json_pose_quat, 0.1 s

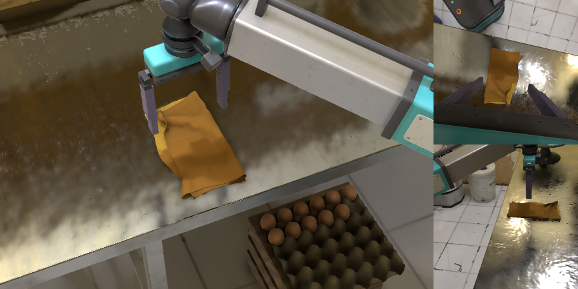R 86 753 940, 0 0 -100, -75 66 0, 128. Camera -727 350 1912, 60 25 -76, 38 -93 -1
{"arm": {"position": [0.086, 0.753, 0.940], "rotation": [0.000, -0.413, 0.911, -0.002], "gripper": 0.128}}

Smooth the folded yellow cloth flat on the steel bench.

{"arm": {"position": [0.053, 0.745, 0.917], "rotation": [0.003, -0.391, 0.920, -0.012], "gripper": 0.088}}
